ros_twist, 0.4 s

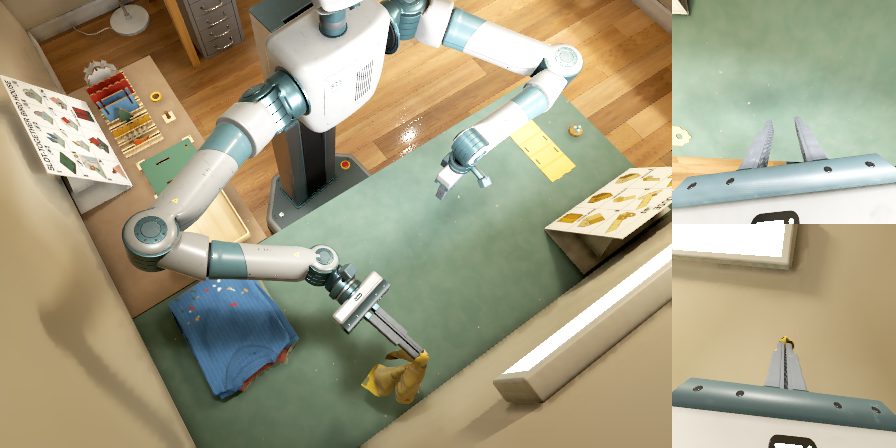R 725 -366 520, 99 11 0, 11 -99 0, 2. L 467 93 212, 0 0 -100, 7 -100 0, 40. Base. Camera 681 -545 1452, -26 24 -94, 66 75 1

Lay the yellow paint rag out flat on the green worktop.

right_twist: {linear: {x: -0.026, y: 0.011, z: -0.012}, angular: {x: 0.03, y: 0.26, z: -0.08}}
right_gripper: {position: 0.000}
left_twist: {linear: {x: 0.005, y: -0.062, z: -0.002}, angular: {x: -0.07, y: -0.19, z: -0.18}}
left_gripper: {position: 0.045}
cmd_vel: {linear: {x: 0.000, y: 0.000}, angular: {z: 0.000}}
